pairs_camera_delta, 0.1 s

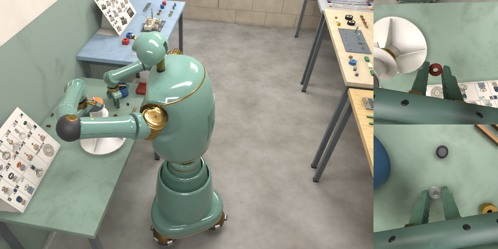R -437 -121 1963, 0 73 69, 57 56 -60, 22. L -465 4 1457, 0 73 68, -42 62 -66, 23. Base. Camera 1992, 0 -73 -69

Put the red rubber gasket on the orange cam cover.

R: position x=+0 y=+1 z=+1 rotation rx=+0.0 ry=+0.1 rz=+0.0 grip=-6 | L: position x=+0 y=-45 z=+13 rotation rx=+0.3 ry=+0.0 rz=+0.1 grip=-6 | base forward=+0 left=+0 turn_left=+0.0
